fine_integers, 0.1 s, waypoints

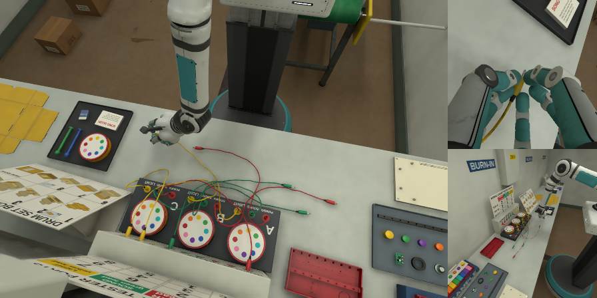R 504 -251 80, -1 -71 -70, -94 24 -23, 18, tips 0 -16 147, 15 -5 147, 10 13 146, -11 15 148, -18 -6 148. Base. Camera 808 116 819, -37 -15 -92, -24 97 -6
50392,-25120,8031,14664,-20785,8528,1809,0,-1627,14665,1512,-464,14662,970,1315,14633,-1073,1510,14770,-1790,-627,14803,0,0,0

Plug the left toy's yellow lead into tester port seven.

52093,-23669,14031,17008,-19360,9602,1587,0,-1633,14665,1549,-465,14679,1000,1338,14649,-1111,926,14500,-1373,-146,14539,-3,-34,-2
